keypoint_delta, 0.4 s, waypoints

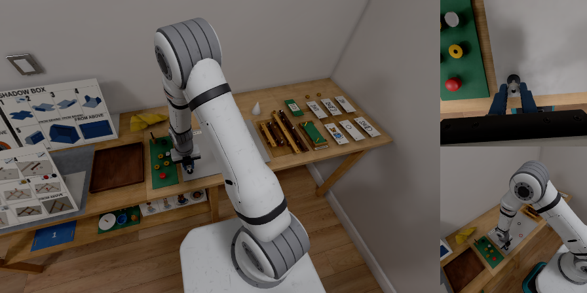R -137 745 451, 0 100 0, 97 0 26, 21. Base. Head -14 53. Camera 803, 0 80 60, 100 0 0

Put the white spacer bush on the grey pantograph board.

R500503500519501506480501495 B500500500
